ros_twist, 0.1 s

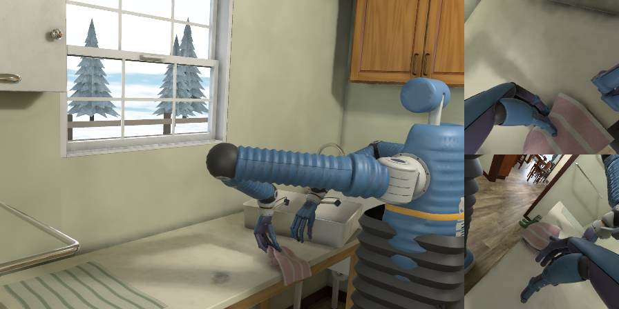R 462 5 65, 2 1 -100, 0 100 1, 60, tips 15 4 143, 23 78 142, 6 79 142, -11 80 137. L 490 175 43, -62 1 -78, -78 0 62, 3, tips 14 -22 145, 22 -40 141, 8 -41 142, -10 -43 138. Camera -521 1585 703, 66 -73 -16, -73 -68 5

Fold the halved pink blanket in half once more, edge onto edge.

right_twist: {linear: {x: 0.000, y: 0.000, z: 0.000}, angular: {x: 0.00, y: 0.00, z: 0.00}}
right_gripper: {position: 0.060}
right_thumb: {thumb_x: 0.000, thumb_y: 0.000, thumb_z: 0.000}
right_index: {index_x: 0.000, index_y: 0.000, index_z: 0.000}
right_middle: {middle_x: 0.000, middle_y: 0.000, middle_z: 0.000}
right_ring: {ring_x: 0.000, ring_y: 0.000, ring_z: 0.000}
left_twist: {linear: {x: 0.064, y: 0.002, z: -0.049}, angular: {x: -0.04, y: 0.06, z: 0.00}}
left_gripper: {position: 0.000}
left_thumb: {thumb_x: 0.000, thumb_y: 0.000, thumb_z: 0.000}
left_index: {index_x: 0.000, index_y: 0.000, index_z: 0.000}
left_middle: {middle_x: 0.000, middle_y: 0.000, middle_z: 0.000}
left_ring: {ring_x: 0.000, ring_y: 0.000, ring_z: 0.000}
